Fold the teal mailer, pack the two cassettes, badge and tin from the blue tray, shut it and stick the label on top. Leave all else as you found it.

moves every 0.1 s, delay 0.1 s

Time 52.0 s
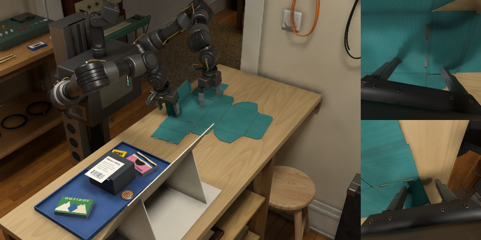C534 R489750640516594530411500546072e426677582 L534755667504600496565500576110e523674731

R506500505500500500497
R506500504
R506501504
R506501504500500500497
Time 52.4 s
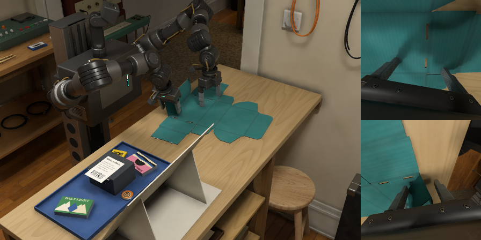C534 R491750642516594530411501546066e428677584 L534755667504600496565500576110e523674731

R506500504
R504500502501500500497
hold
R501501500500500500497
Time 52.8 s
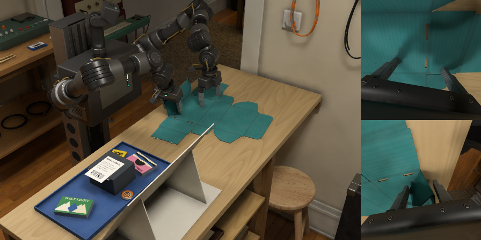C534 R493750643516594531411500546061e429677585 L534755667504600496565500576110e523674731

hold
R501501500500500501497
hold
R501500499500500500497
